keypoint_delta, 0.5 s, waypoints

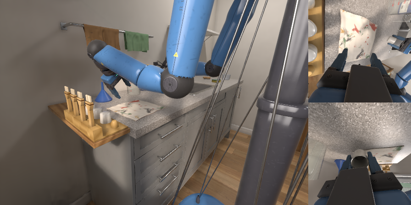R 5 202 969, -49 83 -28, 66 14 -74, 48. L -152 158 688, 24 78 57, 52 -60 61, 72. Base. Camera 1199, 0 31 95, 100 -1 0

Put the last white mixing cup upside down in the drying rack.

R491522447452397417448387424 L504542531545366516594427580 B500500500
